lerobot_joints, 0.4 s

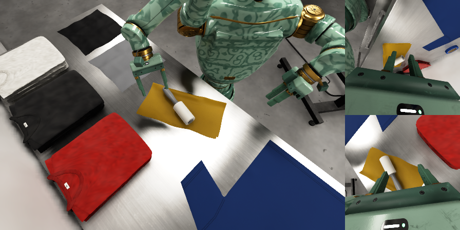R joints 164 -12 119 135 51 79 -142, 382 -380 176, 48 25 -84, 29 -95 -11, 80. L joints 99 41 -67 125 121 -92 1, 427 53 180, 17 -52 -84, 90 -26 34, 33. Torso joints 256. Camera 773 -309 727, -45 0 -89, -1 100 0
{"right_j1.pos": 163.7, "right_j2.pos": -12.3, "right_j3.pos": 119.3, "right_j4.pos": 134.8, "right_j5.pos": 51.2, "right_j6.pos": 79.5, "right_j7.pos": -142.0, "right_grip.pos": 72, "left_j1.pos": 99.1, "left_j2.pos": 41.4, "left_j3.pos": -66.6, "left_j4.pos": 125.3, "left_j5.pos": 121.5, "left_j6.pos": -91.6, "left_j7.pos": 1.3, "left_grip.pos": 30, "t1.pos": 256.4}

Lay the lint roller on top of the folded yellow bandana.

{"right_j1.pos": 156.3, "right_j2.pos": -5.8, "right_j3.pos": 104.6, "right_j4.pos": 125.1, "right_j5.pos": 49.0, "right_j6.pos": 87.6, "right_j7.pos": -137.4, "right_grip.pos": 72, "left_j1.pos": 99.2, "left_j2.pos": 41.4, "left_j3.pos": -66.6, "left_j4.pos": 125.3, "left_j5.pos": 121.6, "left_j6.pos": -91.7, "left_j7.pos": 1.4, "left_grip.pos": 30, "t1.pos": 255.9}
